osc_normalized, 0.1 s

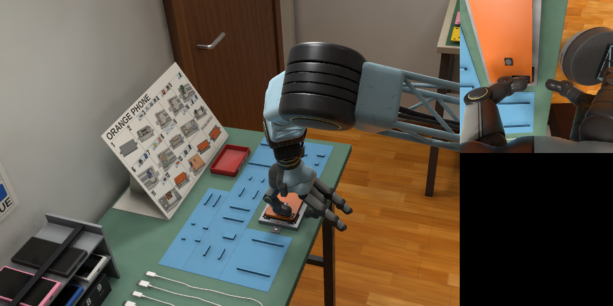R 640 -138 36, -7 -4 -100, -100 5 7, 32, tips 0 -29 158, 30 124 157, 0 27 160, -30 125 157. Camera 310 882 1034, 36 -73 -59, -93 -36 -12

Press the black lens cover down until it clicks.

[-0.009, 0.006, 0.074, 0.000, 0.000, 0.000, 0.34, 0.000, -0.016, 0.021, 0.000, 0.000, 0.000, 0.000, 0.021, 0.019, 0.000, 0.000, 0.000]
